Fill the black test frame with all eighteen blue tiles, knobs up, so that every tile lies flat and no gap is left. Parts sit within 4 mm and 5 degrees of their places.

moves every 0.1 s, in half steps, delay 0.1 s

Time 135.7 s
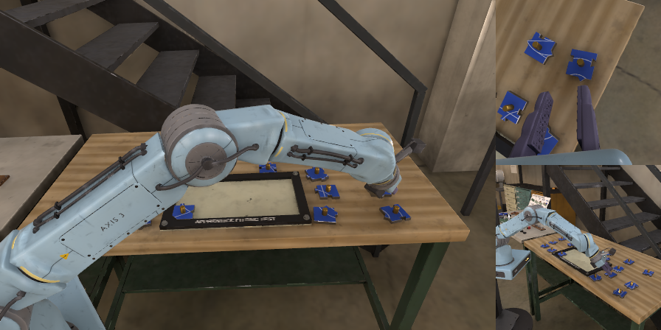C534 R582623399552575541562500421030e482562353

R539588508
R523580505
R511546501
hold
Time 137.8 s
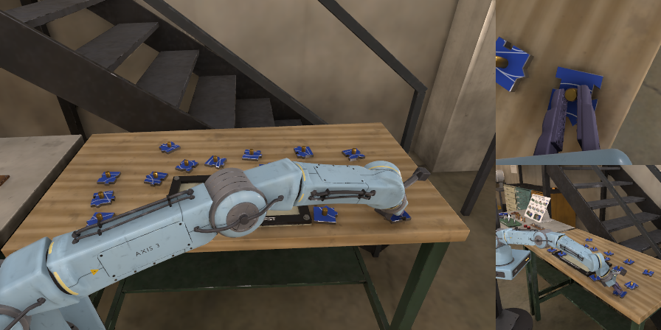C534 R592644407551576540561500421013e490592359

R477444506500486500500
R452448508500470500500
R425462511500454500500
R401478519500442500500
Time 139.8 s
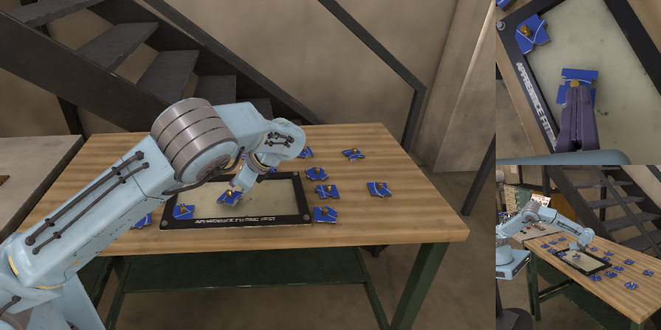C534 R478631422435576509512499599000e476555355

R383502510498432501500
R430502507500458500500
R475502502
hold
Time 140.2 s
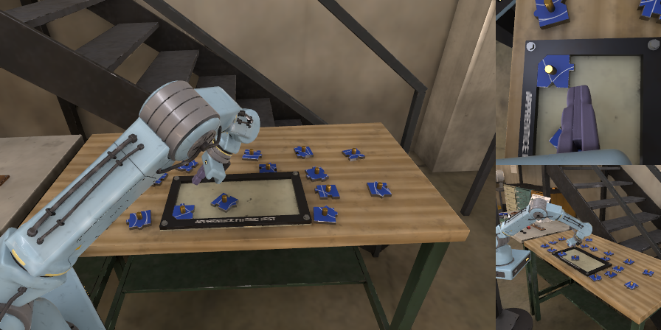C534 R459631424437576483474500597000e472554363

hold
R500500500500500500530
R502500499501500497500
R506500500502500493500
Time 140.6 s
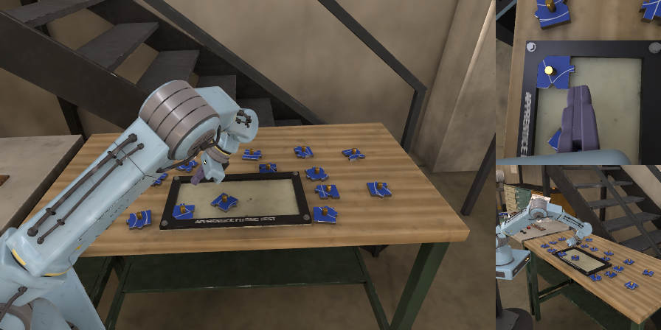C534 R459631424437575483474500596000e472554363

R513500502503500484500
R524502502507502472500
R534502501511502458500
R543502502512502449500
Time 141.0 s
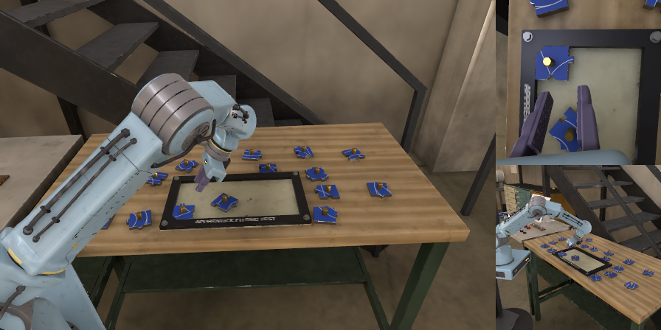C534 R463632424450585487474500597030e467547362

R546500504514502447500
R546500504512502449500
R540502501512502454500
R530510502509502465500
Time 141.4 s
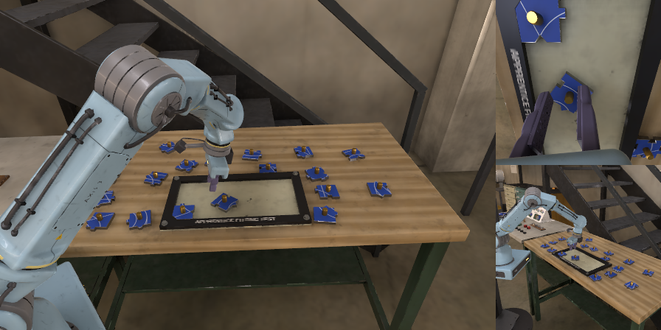C534 R472632425481598495475500597030e459539361

R517518501506502479500e491494503
R509522501502502489500
R504520499501500496500
R500510500
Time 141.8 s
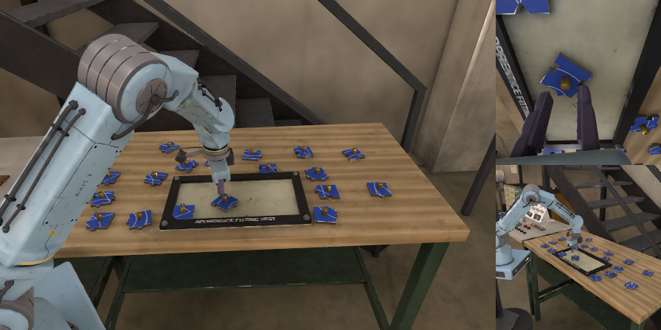C534 R476635425500600500476500597030e456537361

R500504500
hold
hold
R511508494
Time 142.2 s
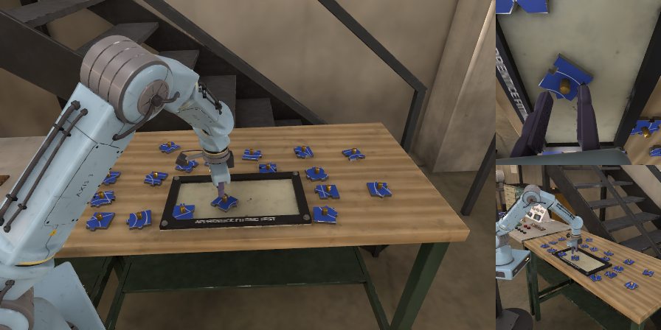C534 R476636425500600500475500597030e456537362

R518516490500500500496
R514518491
R504520494500500500493
R501522497
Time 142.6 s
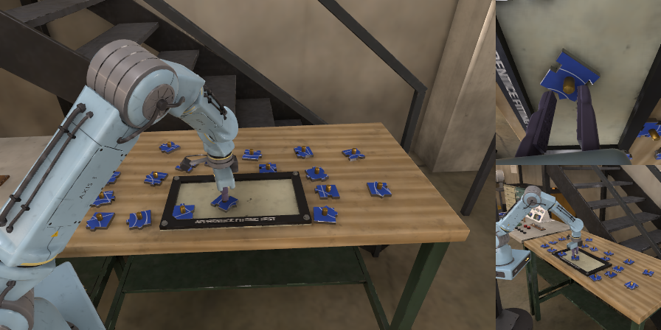C534 R479640423500600500475500597021e458539362

R501520496
R501516496
R501512496500500500496
R501506497
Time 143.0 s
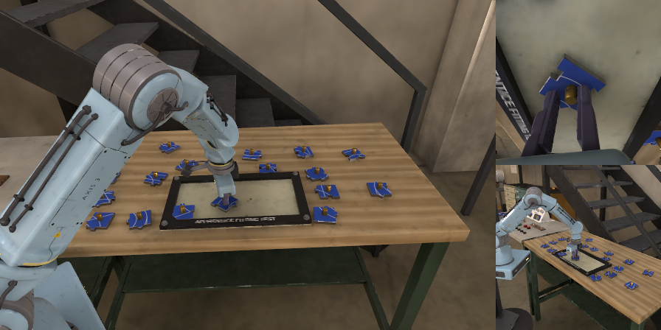C534 R479644423500600500475500597020e459540363

R501502497500500500482
hold
R500500500
hold
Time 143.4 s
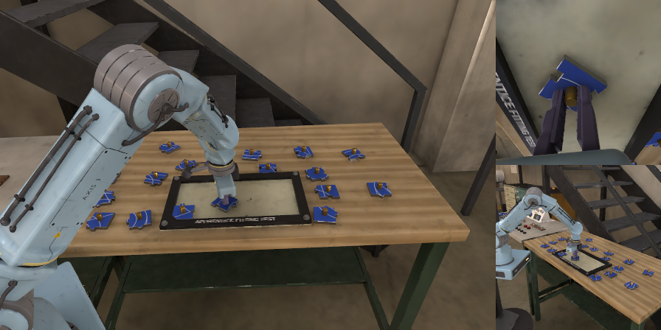C534 R479644422500600500475500597013e459541363

R500498500
R500486500
R498472501
R490456501500494500500
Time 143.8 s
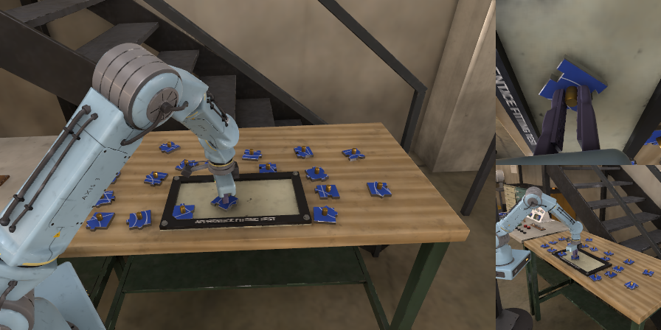C534 R479642422500600500475500597013e459540362

R480446503500486500500
R458452506500472500500
R436464509500458500500
R417482511497448499500e478484499
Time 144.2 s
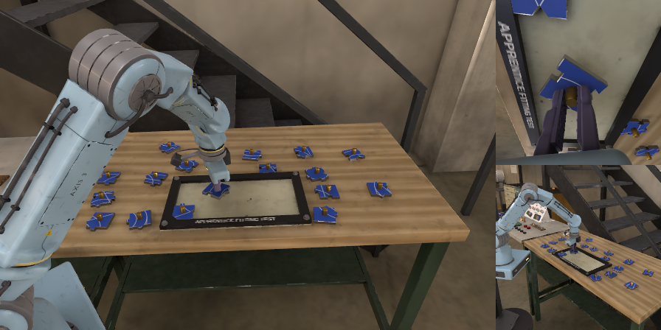C534 R470632424500600500456500590013e453533359

R408494510497442499500e480488505
R418502509500448500500
R435508507500458500500
R461524505500474500500
